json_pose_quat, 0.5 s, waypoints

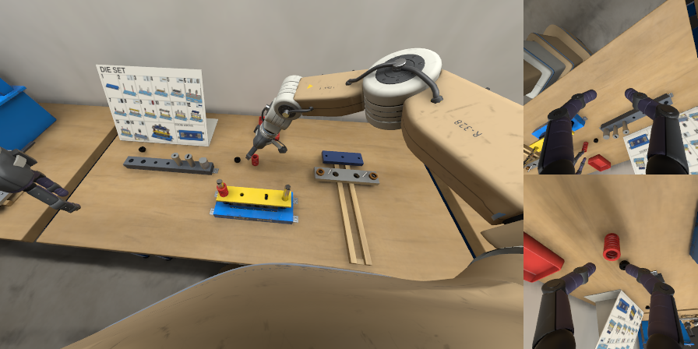R 542 -50 75, 28 29 -91, -72 69 0, 44, tips 0 -31 146, 0 30 147. L 327 402 234, 0 0 -100, 70 71 0, 42, tips 0 29 146, 0 -29 147. Base. Head -9 56. Camera 90 -9 597, 54 -9 -83, -15 -99 0
{"right": {"position": [0.542, -0.050, 0.075], "rotation": [0.190, -0.385, 0.900, 0.080], "gripper": 0.044, "thumb": [0.000, -0.031, 0.146], "index": [0.000, 0.030, 0.147]}, "left": {"position": [0.327, 0.402, 0.234], "rotation": [0.002, 0.380, 0.925, -0.001], "gripper": 0.042, "thumb": [0.000, 0.029, 0.146], "index": [0.000, -0.029, 0.147]}, "base": [0.000, 0.000, 0.000], "head": [-0.152, 0.983]}

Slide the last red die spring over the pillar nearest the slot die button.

{"right": {"position": [0.539, -0.053, 0.039], "rotation": [0.192, -0.380, 0.901, 0.082], "gripper": 0.045, "index": [0.000, 0.030, 0.146]}, "left": {"position": [0.327, 0.400, 0.235], "rotation": [0.001, 0.380, 0.925, 0.000], "thumb": [0.000, 0.030, 0.146], "index": [0.000, -0.030, 0.147]}}
